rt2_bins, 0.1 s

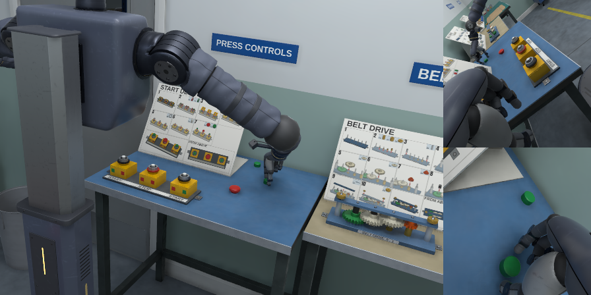R 547 -391 20, 0 0 -100, 91 42 0, 26, tips 15 19 125, 15 75 125, 6 44 74, -10 40 66, -21 39 59. L 398 359 171, -5 -26 -97, 16 95 -26, 19, tips 15 -23 125, 15 -70 125, 6 -43 74, -10 -41 66, -22 -39 59. Camera -843 -676 700, 88 30 -38, 36 -93 8

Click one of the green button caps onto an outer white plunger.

0 128 128 127 128 128 128 186 128 128 128 128 128 128 128 128 128 128 128 128 128 128 128 128 128 128 128 128 128 204 128 128 128 128 128 128 128 128 128 128 128 128 128 128 128
